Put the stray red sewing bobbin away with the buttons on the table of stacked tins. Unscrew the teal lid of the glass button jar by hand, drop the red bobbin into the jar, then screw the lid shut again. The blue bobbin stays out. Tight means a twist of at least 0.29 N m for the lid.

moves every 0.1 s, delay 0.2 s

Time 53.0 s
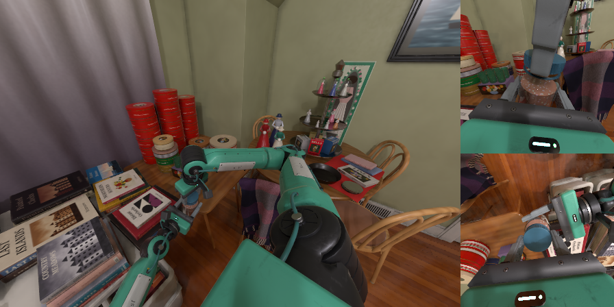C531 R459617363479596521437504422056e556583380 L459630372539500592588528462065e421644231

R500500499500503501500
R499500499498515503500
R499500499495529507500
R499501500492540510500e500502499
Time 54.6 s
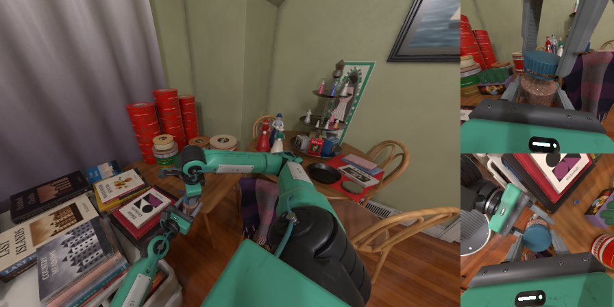C531 R458617363479595521475474593056e554590379 L460630372539500592588528462065e421644231

R501501500490551511500
R501501499490551510500
R501501499490551510500
R500502499490551510500
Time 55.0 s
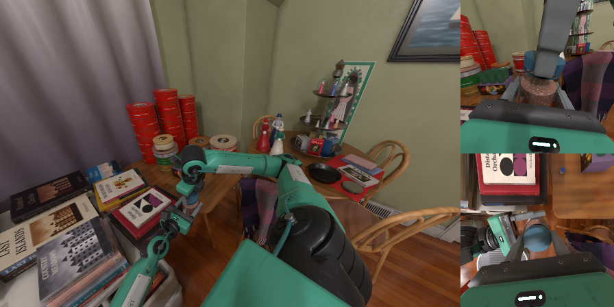C531 R458617364478595522549492587056e554593379 L460630372539500592588528462065e421644231

R501502499489551510500e499501500
R501502499489550510500
R501501499490550510500
R501502498490545509500e499499500
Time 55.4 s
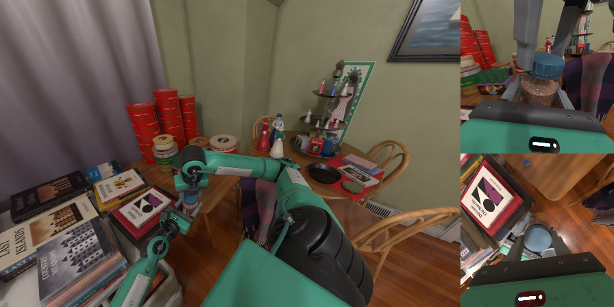C531 R458617364479595522595515529056e553596378 L460630372540500592589527462065e421644231

R500502499492537507500
R501501498494529505500
R500502498495522504500
R500501499497513502500
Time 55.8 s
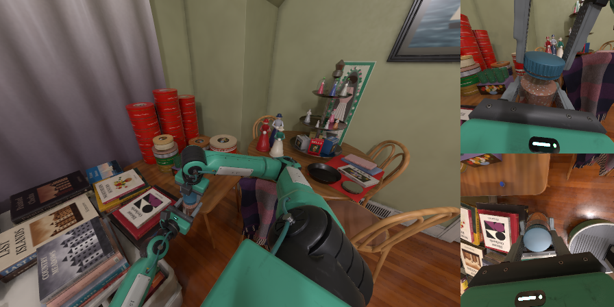C531 R458617364479595522589528464056e553596378 L459630372540500592588527462065e421644231

hold
hold
L500498499501498501535
hold
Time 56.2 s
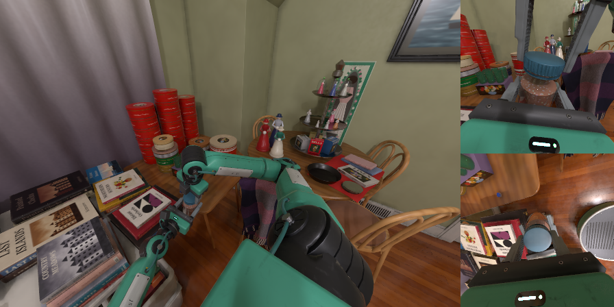C531 R459617364479595522579530447056e553597377 L460630372541500591588527461065e420644231

hold
hold
R501498500 L499500498
R505498509 L497497493
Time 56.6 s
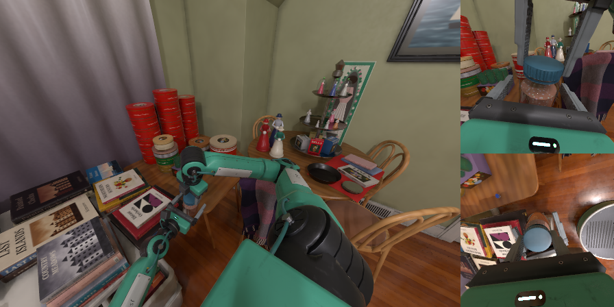C531 R459618364480595522578529445056e553598377 L460629372540500592588528462100e421644231

R510498521 L495494486
R516498534500500500500 L492491478
R520497544500500500500 L490489473
R521499547498499498500 L491489474
